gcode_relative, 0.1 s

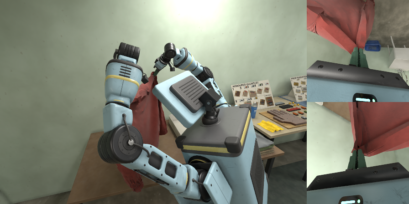R 526 -218 670, 66 -10 -74, -5 98 -17, 4. L 402 240 674, 46 5 -89, -37 92 -14, 3. Base. Camera -90 615 906, 57 -72 -40, -80 -59 -9

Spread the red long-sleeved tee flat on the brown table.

T1 G91 G1 X5.9 Y-8.3 Z0.2 A-1.6 B-0.1 C0.2 S3.7
T2 G91 G1 X-3.4 Y-12.5 Z-0.2 A-1.8 B1.4 C1.3 S1.0
